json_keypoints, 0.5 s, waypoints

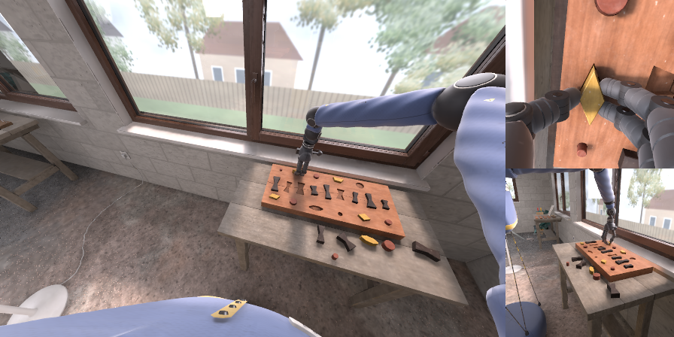R 889 -35 70, -1 6 -100, -99 -12 0, 19, tips 0 -21 176, 15 20 178, -15 20 178. Base. Camera 137 20 788, 67 21 -71, 29 -96 0
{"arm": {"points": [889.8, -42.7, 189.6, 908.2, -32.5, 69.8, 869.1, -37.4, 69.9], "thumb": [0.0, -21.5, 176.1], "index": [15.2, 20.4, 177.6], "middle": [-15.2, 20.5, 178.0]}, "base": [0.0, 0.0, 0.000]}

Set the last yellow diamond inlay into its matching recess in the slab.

{"arm": {"points": [889.0, -37.9, 185.3, 900.7, -34.6, 65.3, 876.1, -37.7, 65.4], "thumb": [0.0, -10.4, 172.2], "index": [15.2, 13.1, 175.3], "middle": [-15.2, 11.4, 174.9]}, "base": [0.0, 0.0, -0.001]}
